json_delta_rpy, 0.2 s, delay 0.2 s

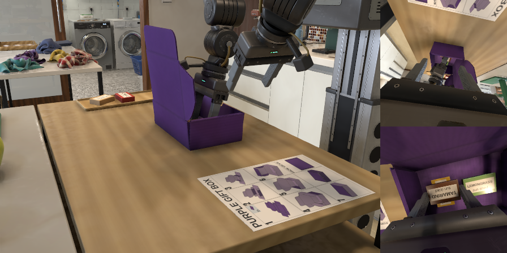R 542 84 43, 26 2 -97, 6 -100 0, 73. L 515 259 182, -2 -57 -82, 100 -3 -1, 77. Base. Camera 938 903 351, -38 -86 -33, -91 40 0

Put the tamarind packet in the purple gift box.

{"right": {"position": {"x": 0.4, "y": -0.3, "z": -0.3}, "grip": 0.79}}
